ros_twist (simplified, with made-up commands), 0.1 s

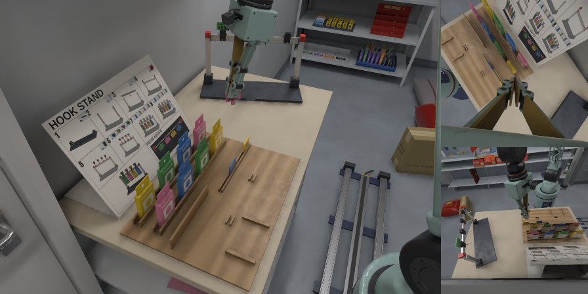R 596 -333 1063, 13 17 -98, 75 -66 -1, 3. Base. Camera 294 426 1529, 31 -70 -64, -91 -42 1

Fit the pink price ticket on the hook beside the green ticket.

twist: {linear: {x: 0.067, y: -0.218, z: 0.071}, angular: {x: -0.02, y: 0.03, z: -0.79}}
gripper: {position: 0.000}
cmd_vel: {linear: {x: 0.000, y: 0.000}, angular: {z: 0.00}}
